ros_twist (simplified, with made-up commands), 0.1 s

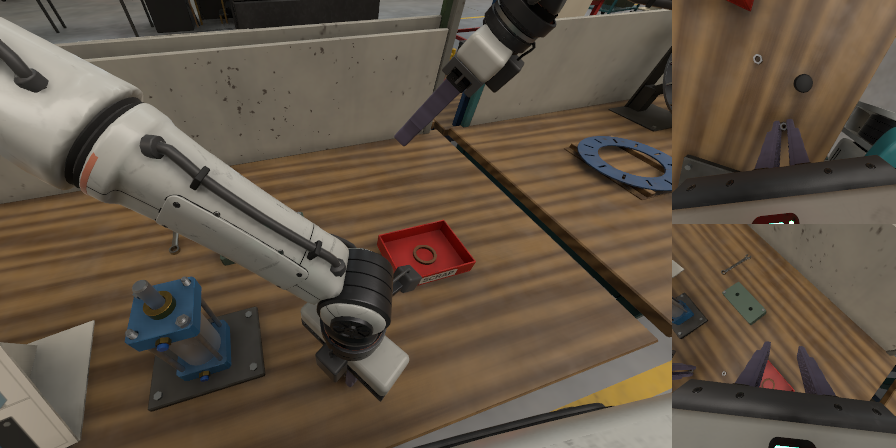R 539 -226 259, 35 35 -87, 70 -71 0, 50. L 261 -58 13, 0 0 -100, -82 -58 0, 12. Base. Camera 147 -16 493, 66 -14 -74, -20 -98 0

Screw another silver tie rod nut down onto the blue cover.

right_twist: {linear: {x: 0.000, y: 0.000, z: 0.000}, angular: {x: 0.00, y: 0.00, z: 0.00}}
right_gripper: {position: 0.050}
left_twist: {linear: {x: 0.000, y: 0.000, z: 0.085}, angular: {x: 0.00, y: 0.00, z: 0.00}}
left_gripper: {position: 0.000}
cmd_vel: {linear: {x: 0.000, y: 0.000}, angular: {z: 0.00}}
